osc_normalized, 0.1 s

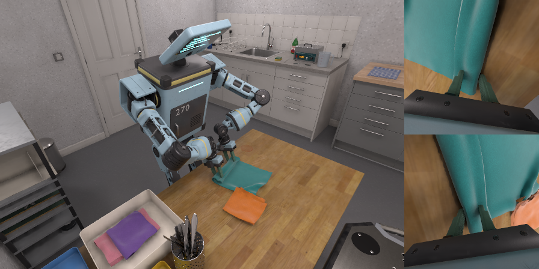R 303 -6 771, 36 6 -93, 92 16 36, 32. L 270 152 771, 35 6 -94, -92 -15 -35, 35. Base. Camera 917 -710 1651, -61 58 -54, 71 70 -4

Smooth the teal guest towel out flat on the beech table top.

[0.008, -0.001, 0.000, -0.004, -0.013, 0.004, 0.49, 0.004, 0.006, 0.002, 0.003, -0.022, 0.001, 0.43, 0.000, 0.000, 0.000]
